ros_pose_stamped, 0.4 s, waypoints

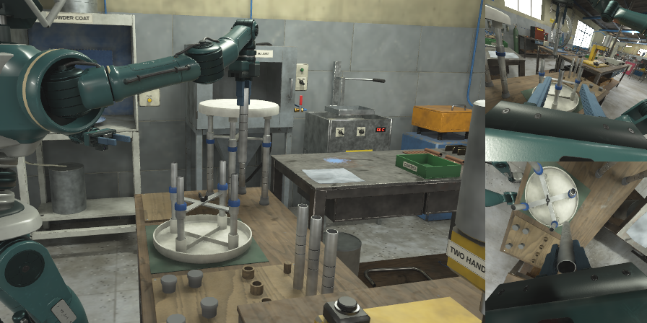R 586 -294 457, -1 0 -100, 99 12 -1, 27. L 458 143 292, 12 -99 0, -99 -12 0, 56. Base. Camera -476 -1082 607, 78 58 -25, 60 -80 2
right_pose: {position: {x: 0.5861, y: -0.2938, z: 0.4568}, orientation: {x: -0.663, y: -0.749, z: 0.001, w: 0.003}}
right_gripper: {position: 0.0265}
left_pose: {position: {x: 0.4585, y: 0.1430, z: 0.2921}, orientation: {x: 0.528, y: -0.470, z: 0.530, w: 0.468}}
left_gripper: {position: 0.0556}
base: {forward: 0.0000, left: 0.0000, turn_left: 0.000}

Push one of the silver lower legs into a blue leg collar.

right_pose: {position: {x: 0.6228, y: -0.1882, z: 0.4490}, orientation: {x: -0.663, y: -0.749, z: 0.001, w: 0.001}}
right_gripper: {position: 0.0000}
left_pose: {position: {x: 0.4584, y: 0.1431, z: 0.2922}, orientation: {x: 0.528, y: -0.470, z: 0.530, w: 0.468}}
